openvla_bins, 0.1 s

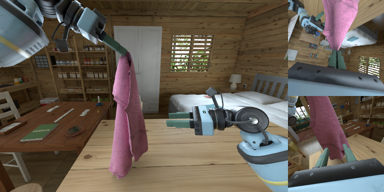R 98 84 390, -91 10 40, 35 -29 89, 46. L -70 -145 349, 77 43 48, -39 -28 88, 2. Base. Head 0 18. Camera 1325, 0 -95 -31

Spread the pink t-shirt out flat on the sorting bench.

128 129 128 129 132 131 106 130 127 129 129 119 124 11 128 128 128 128 128
